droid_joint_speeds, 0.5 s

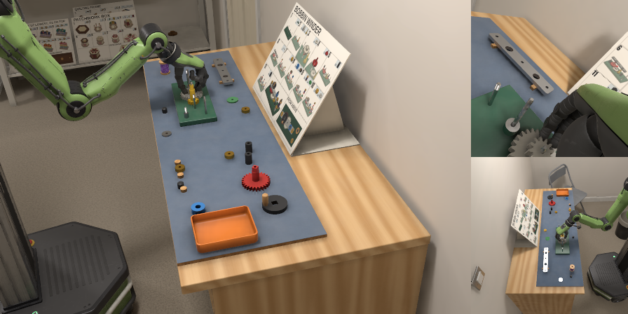R joints 20 -7 105 -87 -9, 565 -94 57, 1 3 -100, 99 16 2, 29, tips 15 21 124, 24 66 126, 6 64 125, -10 43 55. Torso joints 700. Base. Camera 185 -1546 780, 27 79 -55, 93 -37 -6

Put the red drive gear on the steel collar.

[0.20, 0.13, 0.20, -0.40, 0.19, 0.55, 0.000, -0.005, 0.000, 0.000, 0.016, 0.000, 0.000, 0.018, 0.000, 0.000, -0.005, 0.017, 0.000, 0.000, 0.000, 0.000]
